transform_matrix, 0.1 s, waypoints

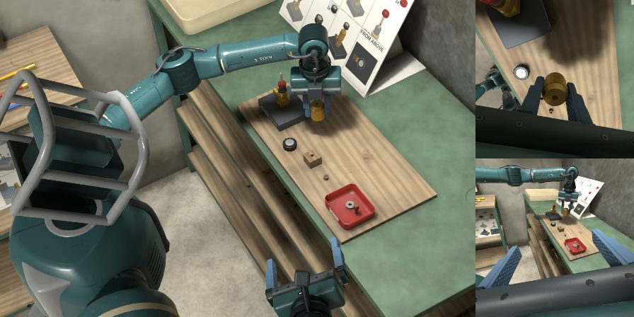R 379 -160 1111, 29 94 -20, 93 -22 30, 110. L 598 300 957, 0 -1 -100, 91 -42 0, 33. Base. Camera 131 -912 2277, 14 65 -75, 94 -33 -11
right matrix: -0.240 0.927 0.289 0.379 0.272 -0.221 0.937 -0.160 0.932 0.304 -0.198 1.111; gripper: 0.110
left matrix: 0.418 0.908 -0.003 0.598 0.908 -0.418 -0.005 0.300 -0.006 -0.001 -1.000 0.957; gripper: 0.033
base: 0.000 0.000 0.000

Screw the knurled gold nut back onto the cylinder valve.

right matrix: -0.240 0.927 0.289 0.379 0.272 -0.222 0.936 -0.160 0.932 0.304 -0.199 1.111
left matrix: 0.425 0.905 -0.004 0.567 0.905 -0.425 -0.001 0.360 -0.002 -0.003 -1.000 1.013; gripper: 0.000
